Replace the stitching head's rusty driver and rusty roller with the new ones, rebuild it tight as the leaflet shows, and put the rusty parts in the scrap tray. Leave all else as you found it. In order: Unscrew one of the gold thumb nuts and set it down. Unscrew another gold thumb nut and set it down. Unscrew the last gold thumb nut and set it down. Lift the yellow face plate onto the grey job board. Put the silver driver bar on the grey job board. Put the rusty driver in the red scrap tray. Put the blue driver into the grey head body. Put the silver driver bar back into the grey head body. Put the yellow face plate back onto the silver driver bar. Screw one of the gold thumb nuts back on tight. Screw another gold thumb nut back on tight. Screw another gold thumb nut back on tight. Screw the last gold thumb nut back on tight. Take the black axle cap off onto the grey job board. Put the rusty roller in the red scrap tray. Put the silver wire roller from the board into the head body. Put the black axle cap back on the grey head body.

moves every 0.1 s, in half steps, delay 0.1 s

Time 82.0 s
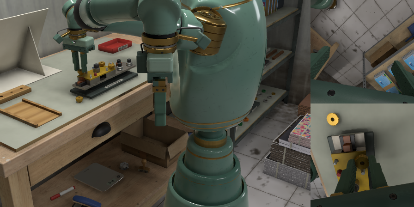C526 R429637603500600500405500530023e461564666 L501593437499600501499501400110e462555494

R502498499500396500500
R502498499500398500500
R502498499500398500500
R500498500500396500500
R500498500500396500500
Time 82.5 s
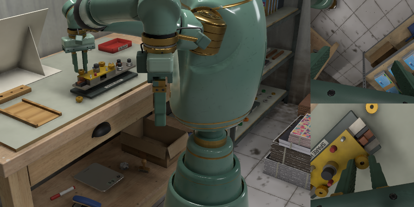C526 R429637603500600500421500438023e461561665 L501593437499600501499501400110e462555494

R499500498500396500500
R502500499500396500500
R502500499498396501500
R500500500498396501500
R499500498500402500500
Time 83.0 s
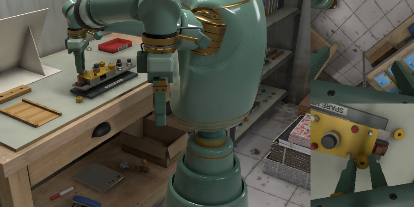C526 R429637603500600500507500400023e462559665 L501593437499600501499501400110e462555494

R499500498500438500500
hold
hold
hold
R496472491501518502500
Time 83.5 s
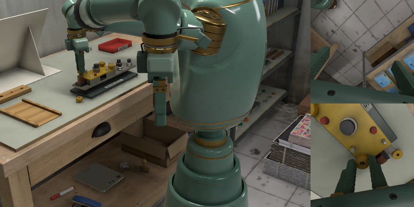C526 R429637603501600500543500410023e462558664 L501593437499600501499501400110e462555494

R490450485501538502500
R482460471498566501500
R478484464497590499500
R472496460500602500500
R473500462500604500500
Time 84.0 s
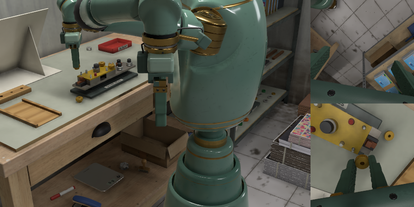C526 R425630597501600500489500401023e460557656 L501593436499600501499501400110e462555494

R477506465500602500500
R482512471501602502500
R486522480499602503500
R490532489498604501500
R495538494500602500500
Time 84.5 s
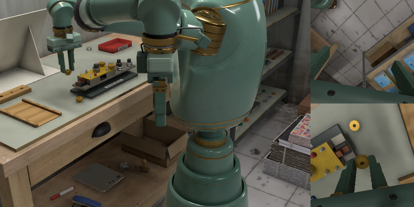C526 R419634589500600500412500453023e457562648 L501593436499600501499501400110e462555494

R498542496500602500500
R500546500501602502500
R501548502501598502500
R501558502500580500500
R500562500500556500500
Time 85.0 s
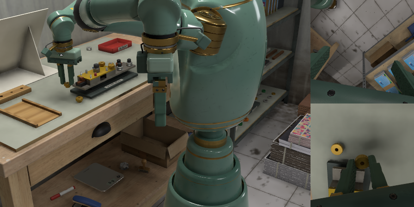C526 R419646589500600500409500542023e456572647 L501593437499600501499501400110e462555494

R500544500500528500500
R502522499
hold
R503504501
R503504501500500500500
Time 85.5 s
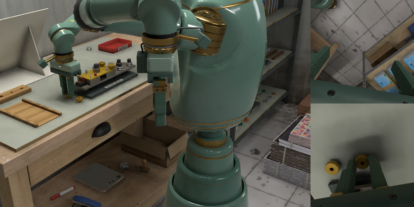C526 R419654589500600500419500558023e456576647 L502593436499600501499501400110e462555494

hold
hold
R503504501500500500514
R503504501500500500512
hold
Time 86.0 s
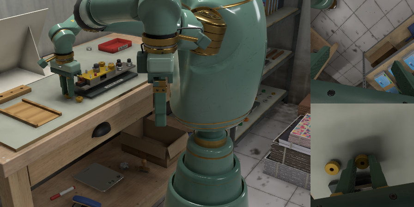C526 R419655589500600500419500559037e456577647 L501593436499600501499501400110e462555494

hold
R499490503500502500500
R497454512500524500500
R491418524500552500500
R487408537500578500500
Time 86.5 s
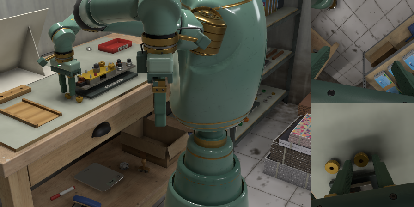C526 R418649590500600500427500568035e456571650 L501593436499600501499501400110e462555494

R486416544499596498500
R487424548499606498500
R495434549502608499500
R509448547502608499500e514482544
R522464547500608500500e517492554
